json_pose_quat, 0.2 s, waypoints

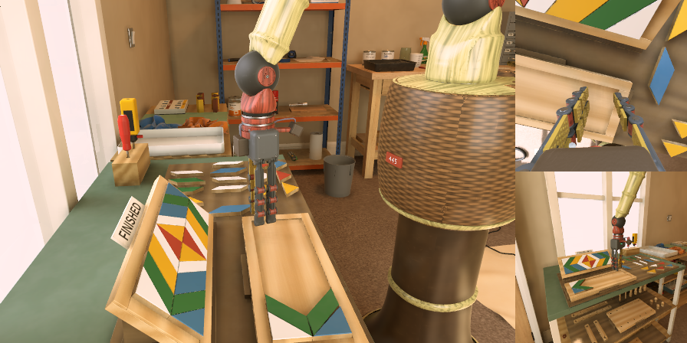R 594 75 75, 0 1 -100, 4 -100 -1, 43. Base. Camera 837 759 445, -31 -88 -37, -94 34 -1
{"arm": {"position": [0.594, 0.075, 0.075], "rotation": [0.004, -1.000, -0.022, 0.002], "gripper": 0.043}, "base": [0.000, 0.000, 0.000]}

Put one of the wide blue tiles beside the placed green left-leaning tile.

{"arm": {"position": [0.600, 0.015, 0.075], "rotation": [-0.001, -0.999, 0.033, -0.001]}}
